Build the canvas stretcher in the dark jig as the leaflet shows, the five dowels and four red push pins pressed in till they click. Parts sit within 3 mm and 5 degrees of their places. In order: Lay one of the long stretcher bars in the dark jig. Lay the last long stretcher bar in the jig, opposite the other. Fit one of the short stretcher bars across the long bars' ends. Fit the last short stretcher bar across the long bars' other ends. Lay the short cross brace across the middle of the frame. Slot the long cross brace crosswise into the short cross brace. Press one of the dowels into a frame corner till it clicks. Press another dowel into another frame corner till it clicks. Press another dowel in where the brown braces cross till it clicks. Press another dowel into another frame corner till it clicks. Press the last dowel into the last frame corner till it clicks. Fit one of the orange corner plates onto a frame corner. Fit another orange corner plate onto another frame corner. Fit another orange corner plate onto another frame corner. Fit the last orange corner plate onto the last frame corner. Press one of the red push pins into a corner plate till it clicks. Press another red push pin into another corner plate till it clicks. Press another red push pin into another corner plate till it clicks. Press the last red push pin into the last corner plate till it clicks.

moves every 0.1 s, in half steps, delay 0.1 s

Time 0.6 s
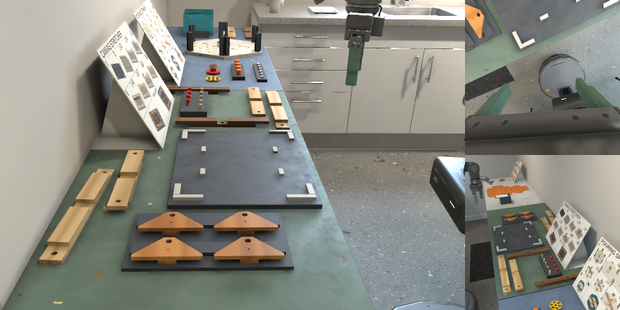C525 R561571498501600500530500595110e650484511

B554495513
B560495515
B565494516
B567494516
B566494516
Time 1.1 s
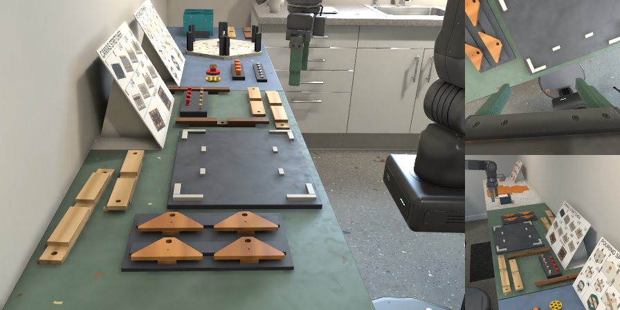C525 R531571496501600500525500597110e621484514

B562495515
B557495514
R504498499 B550495512
B542496510
B531497507
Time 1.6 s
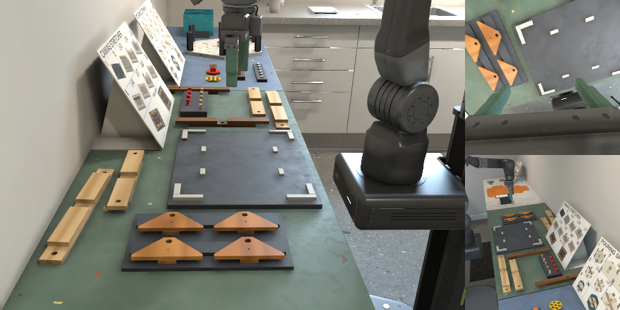C525 R499571494501600500520500598110e585484516

B519498505
hold
hold
hold
hold
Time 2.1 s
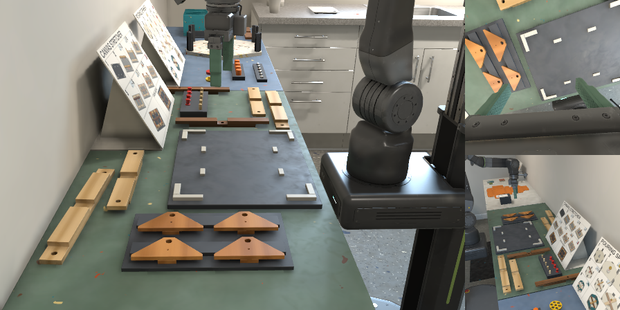C525 R496571493501600500519500598110e581484516

hold
hold
hold
R511484526500506500460
R520470554500514500460
R531470583500522500460
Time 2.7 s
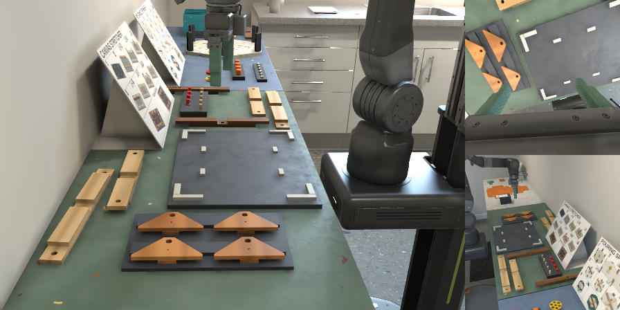C525 R496569496501600500522500598110e584483518

R536482601500528500500
R536492609500532500460
R532498606500532500479
R532504606502530499500
R535506610502530499500
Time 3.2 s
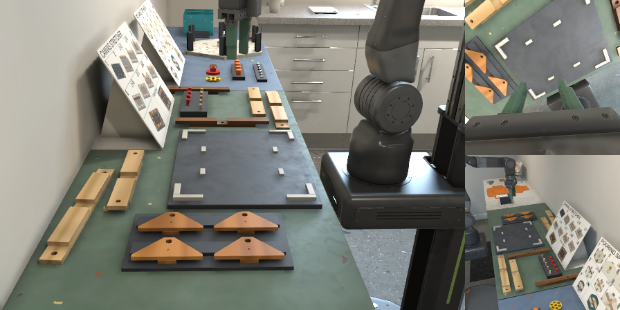C525 R505566523500600498547501588053e595483521

R537504610502530499500
R537502610502532499500
R536500609503532501500
R534500608504530499500
R534502608503530498500
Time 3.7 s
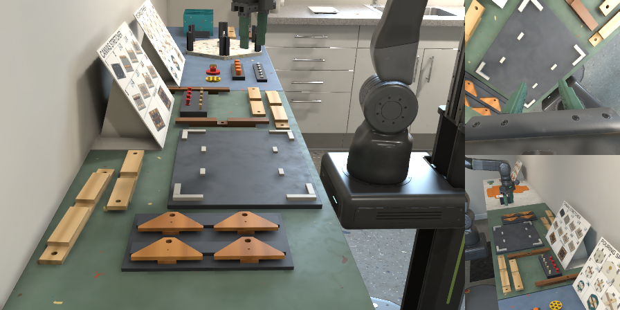C525 R514566549500600498568501574053e598483520

R531504608502532499500
R531504608502532499500
R531504608502530499500
R530504610502530499500
R530504610502530499500
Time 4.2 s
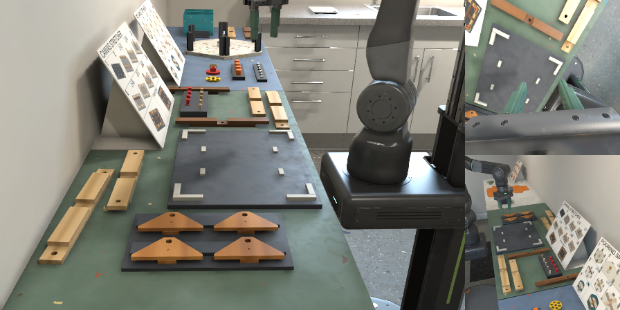C525 R523567580500600498587501550053e588483522

R531500612502532499500
R531498612502532499500
R531498612502530499500
R532506609502530499500
R532530599502528499500
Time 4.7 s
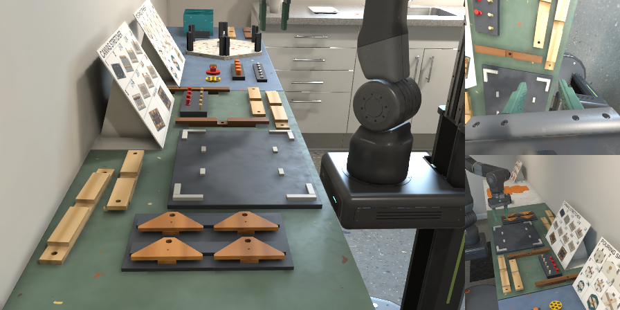C525 R530567607500600498596501526053e580484532

R529558587502526499500
R523584569502520499500
R516598552502514499500
R511602536502510499500
R507602527503508501500
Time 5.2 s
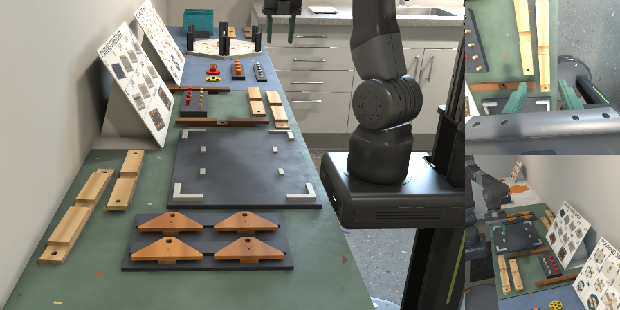C525 R537583628500600498600500506053e571489550

R506606520503506501500
R507610514
R506608508
R503598501502502499500
R502578496
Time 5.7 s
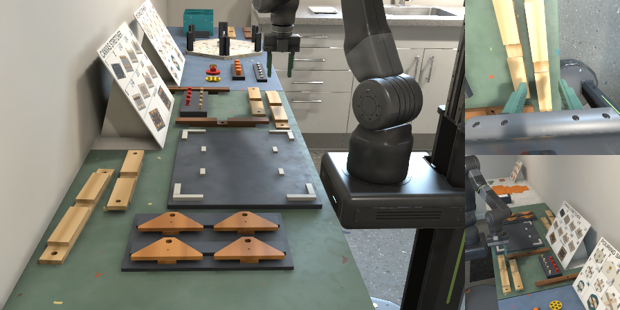C525 R539612634500600499600500501053e563496565

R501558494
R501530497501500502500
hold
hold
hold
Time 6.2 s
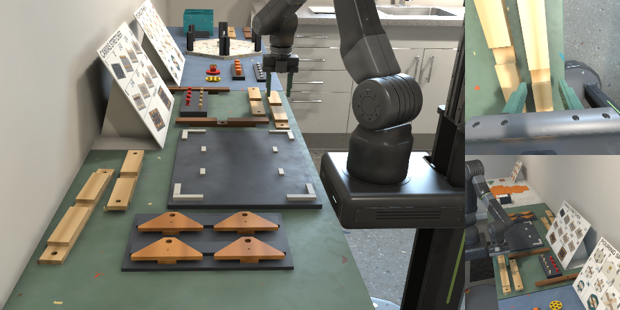C525 R539625633500600499600500501053e559501571

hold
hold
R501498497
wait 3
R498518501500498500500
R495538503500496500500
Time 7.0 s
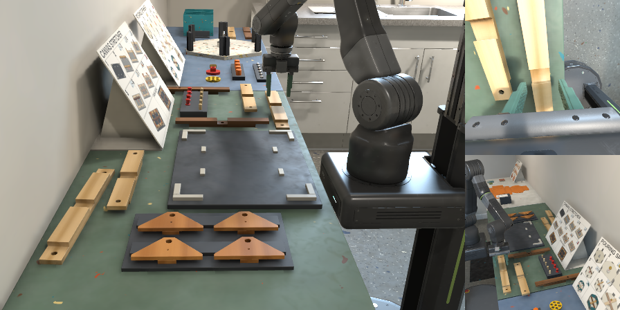C525 R539625633500600499600500501053e559500571

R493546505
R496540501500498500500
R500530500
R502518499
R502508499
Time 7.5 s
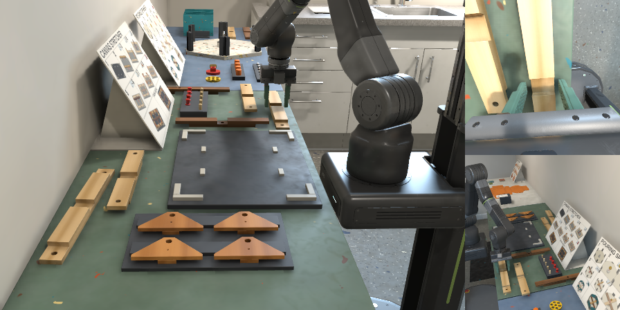C525 R538635634500600499600500503053e555505577

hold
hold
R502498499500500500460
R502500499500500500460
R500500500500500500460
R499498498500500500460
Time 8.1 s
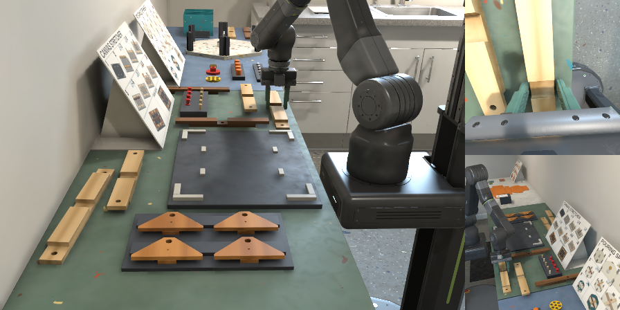C525 R538636634500600499600500503039e555506578

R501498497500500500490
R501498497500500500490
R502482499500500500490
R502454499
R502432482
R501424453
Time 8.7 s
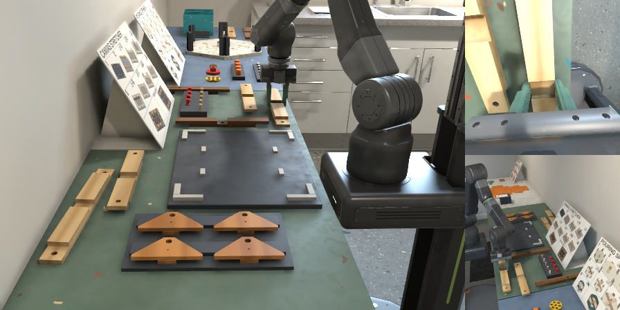C525 R538630634500600499600500503039e558502573

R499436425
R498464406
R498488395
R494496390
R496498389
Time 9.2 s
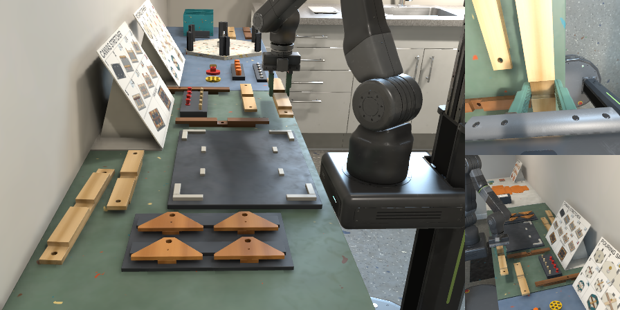C525 R538620615500600499600500503039e563493557

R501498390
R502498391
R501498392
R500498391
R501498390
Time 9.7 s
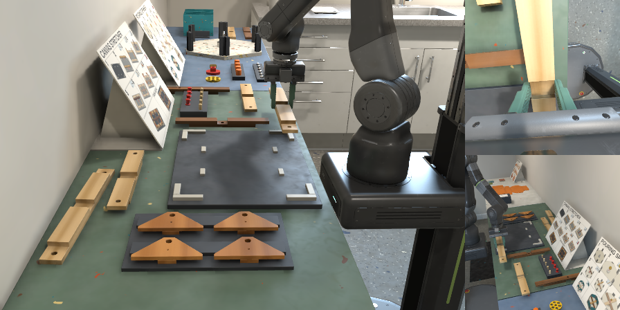C525 R537620583500600499600500503039e570486536

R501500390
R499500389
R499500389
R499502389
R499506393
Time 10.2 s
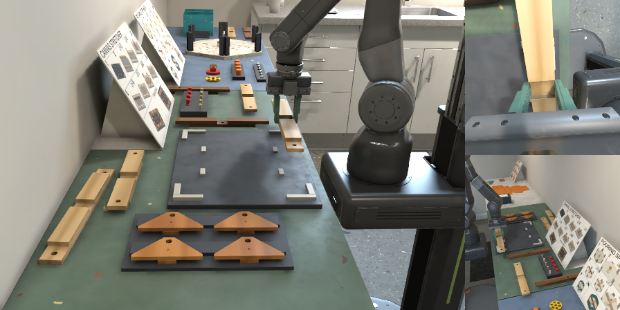C525 R537620557501600500600499503039e578484525

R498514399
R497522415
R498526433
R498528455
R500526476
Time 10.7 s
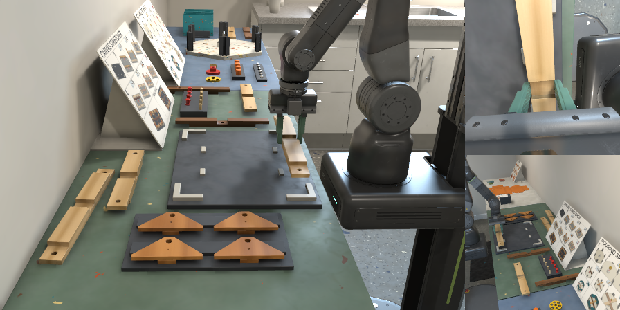C525 R537625532500600500600500503039e576484519

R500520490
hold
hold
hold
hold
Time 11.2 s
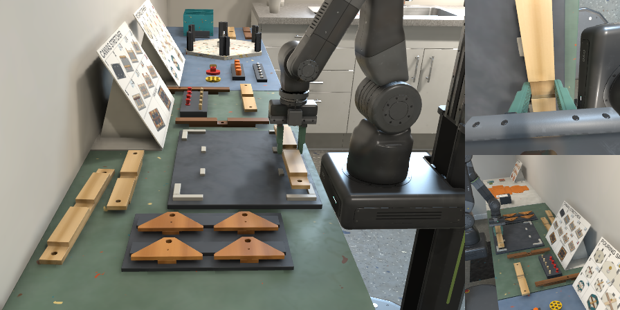C525 R537628529500600499600500503039e572485518

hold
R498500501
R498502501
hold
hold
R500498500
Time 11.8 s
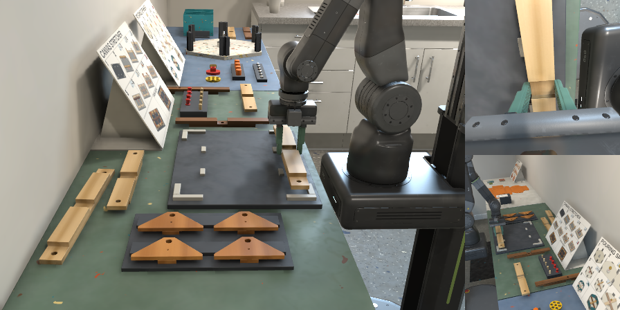C525 R537629530500600499600500503039e571485518

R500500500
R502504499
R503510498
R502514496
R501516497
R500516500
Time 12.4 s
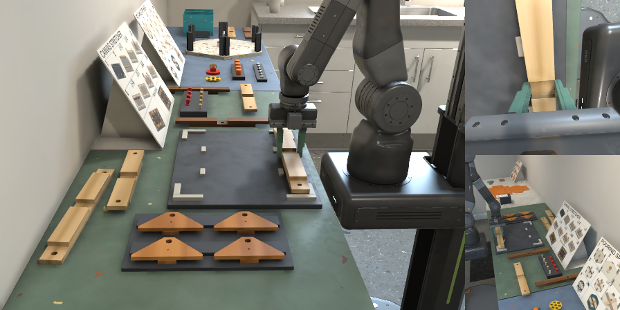C525 R537632529500600499600500503039e566486517

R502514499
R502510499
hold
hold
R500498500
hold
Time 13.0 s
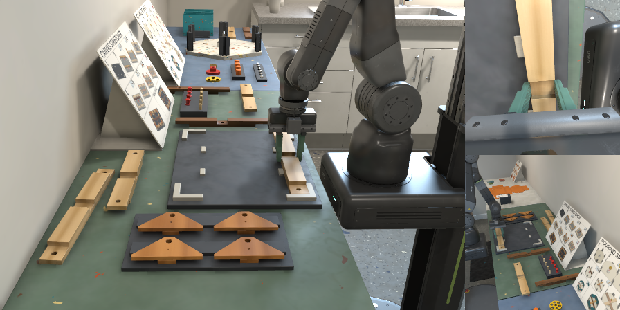C525 R537633529500600499600500503039e563487517

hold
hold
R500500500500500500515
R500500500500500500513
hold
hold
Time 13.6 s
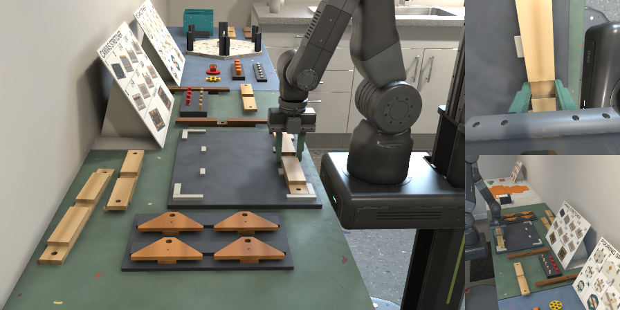C525 R537633529500600499600500503051e563487517

R502498499
R502476499
R501450497
R477442484
R444452465500502500500
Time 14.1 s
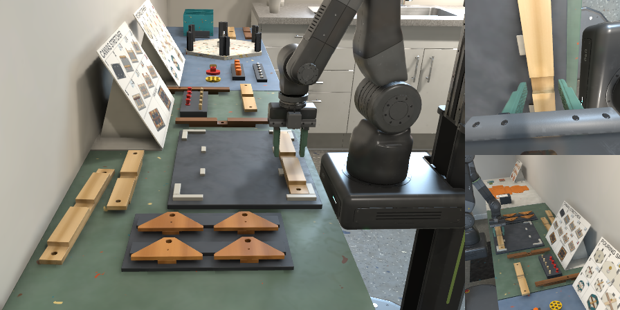C525 R536627528500600499600500503052e576484518

R417472450
R408490445500502500530
R407498443500502500500
R408498445500502500500
R408496445
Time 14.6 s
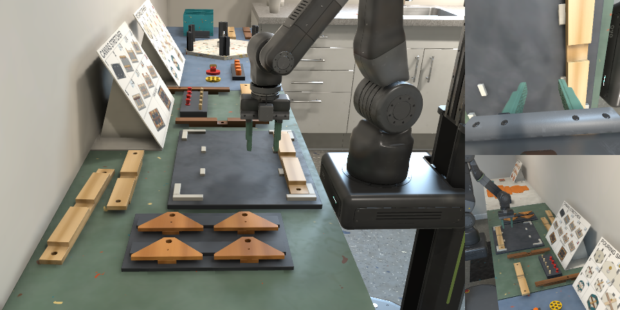C525 R517621517500600500600500501052e568486514

R408494445498502501500
R410496443
R410502441498502501500
R410504441500502500500
R409502446500502500500
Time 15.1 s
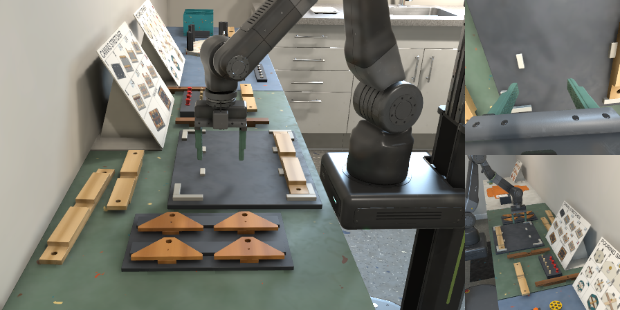C525 R492621501500600499600500499082e552491506

R410498448
R412496447498502501500
R412498447
R410500448499502503500
R409502446
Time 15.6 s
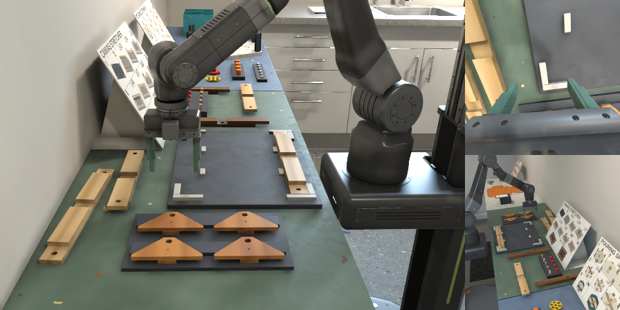C525 R465621485501600499600499498082e533503496

R408502445500502500500
R411500445500502500500
R411498445498502501500
R416500449
R425506455498502501500
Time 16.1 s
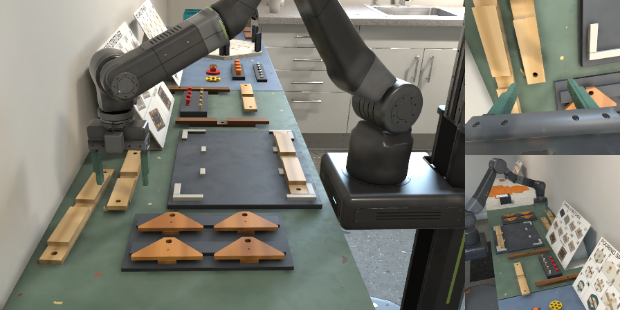C525 R443621472501600499600499496082e521515489

R444512465
R462516477
R480512489
hold
hold
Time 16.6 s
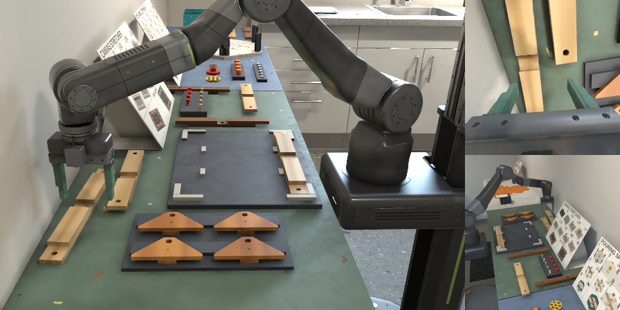C525 R429625463501600499600499495082e511528484

hold
hold
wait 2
R505496504
hold
hold
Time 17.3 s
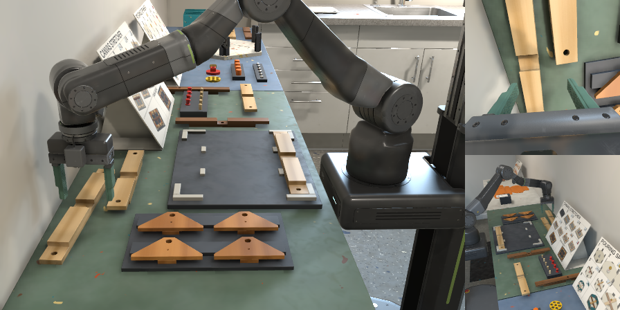C525 R429624464500600499600500495082e512527484

hold
R487508502500502500500
R475520503
R479538505
R492546503
R501542502501500502500
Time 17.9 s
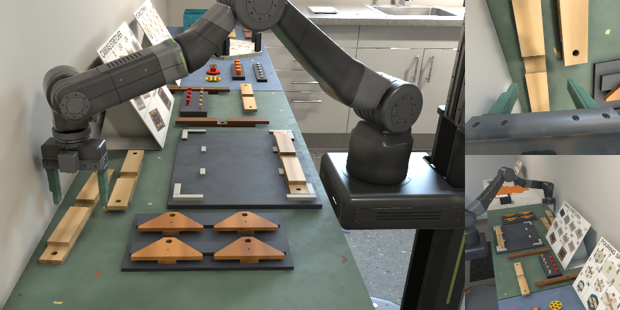C525 R425629464501600499600499494082e508532484

R501532502
R501516502
hold
hold
R503498501500500500460
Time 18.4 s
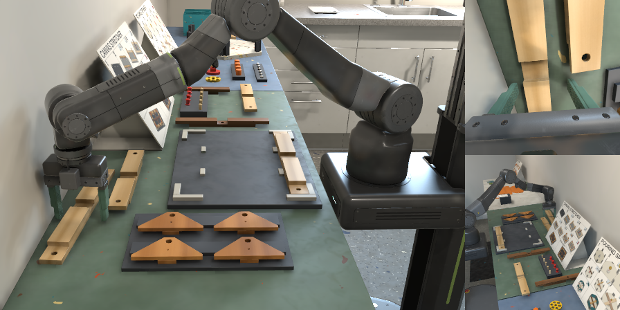C525 R425636464500600500600500494082e506535483

R503498501500500500460
R501498502500500500460
R501498502500500500460
R501498502500500500460
R501498502498500501460
R501498502498500501460
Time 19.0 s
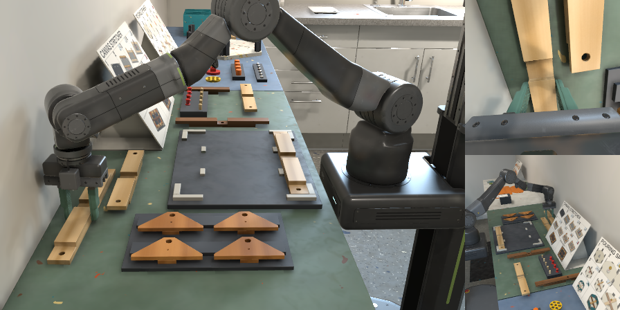C525 R425636464500600500600500494042e506535482

R502498503500500500460
R503492501
R504470502
R508444504
R528428512
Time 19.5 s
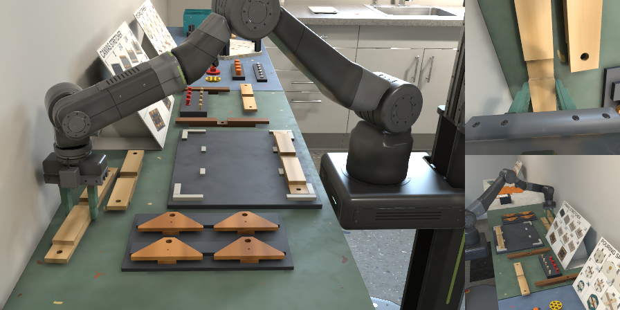C525 R425633464500600499600500494039e508532483

R552428522500498500500
R572446538500496500500
R587470552
R590488559501498497500
R587494562502496499500
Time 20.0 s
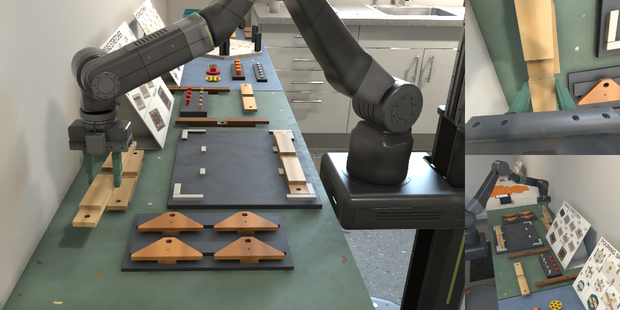C525 R442620473500600499600500496039e522513491

R580498566
R576498571500498500500
R569496579499498498500
R564494582500496500500
R562496589502496499500
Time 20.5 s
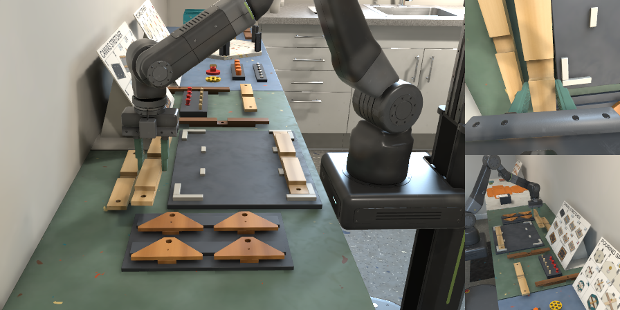C525 R462620491500600499600500499039e535501501

R560500590
R552508588502498499500
R541516581
R529524567500498500500
R520530550
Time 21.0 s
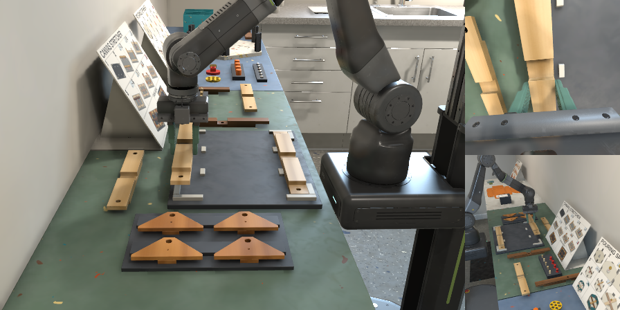C525 R475622514500600499600500502039e539496511

R513530530
R507524514
R505514504
hold
R503498501
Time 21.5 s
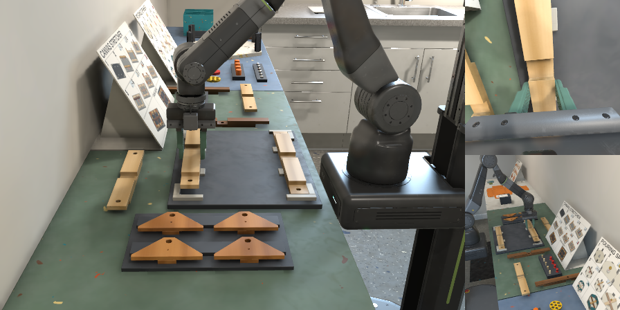C525 R477629519500600499600500502039e536498512

hold
hold
R500504500
R497512499
R498514501
